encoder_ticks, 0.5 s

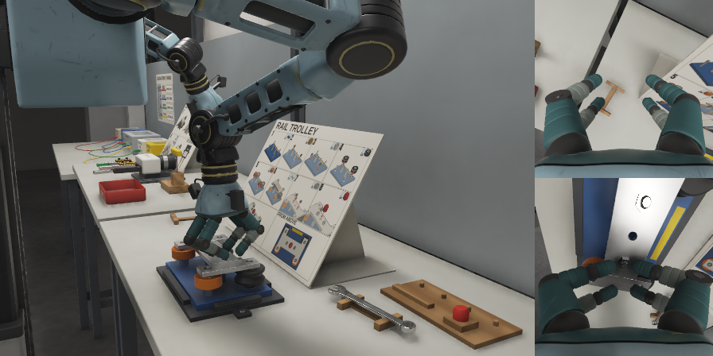R joints 80 10 -122 117 -116 71 -81, 249 -17 63, 3 -8 -100, 96 28 0, 16, tips 19 -16 109, 19 16 109, -19 15 109, -19 -16 109. L joints 24 111 -46 134 -120 50 -16, 397 429 224, 42 20 -88, 42 -91 0, 56, tips 19 36 131, 19 -36 131, -19 -36 131, -19 36 131. Torso joints 842. Base. Camera -11 -735 353, 42 89 -19, 90 -43 0
2954,2157,665,3378,734,2859,1130,16,19,-16,109,19,16,109,-19,15,109,-19,-16,109,2318,3310,1529,3570,680,2621,1865,56,19,36,131,19,-36,131,-19,-36,131,-19,36,131,842,0,0,2048

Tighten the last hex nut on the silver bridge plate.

3073,2074,578,3374,737,2709,388,16,19,-15,109,19,16,109,-19,15,108,-19,-16,108,2319,3311,1529,3570,680,2620,1865,56,19,36,131,19,-36,131,-19,-36,131,-19,36,131,842,0,0,2048
